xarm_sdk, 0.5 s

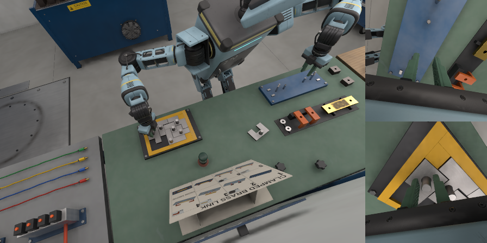R 199 -619 900, 1 1 -100, -69 72 0, 29. L 393 225 1006, 0 0 -100, 100 0 0, 28. Base. Camera 712 -628 1754, -48 18 -86, 50 86 -10
right.set_servo_cartesian([198.9, -619.0, 900.5, -180.0, 0.5, -136.4])
right.set_gripper_position(220)
left.set_servo_cartesian([392.6, 225.4, 1005.9, -179.9, -0.1, 90.0])
left.set_gripper_position(220)
base.move(0.0, 0.0, 0.0)

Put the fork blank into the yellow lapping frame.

right.set_servo_cartesian([229.5, -571.9, 945.0, -179.9, 0.6, -136.4])
right.set_gripper_position(352)
base.move(0.0, -0.1, 0.0)
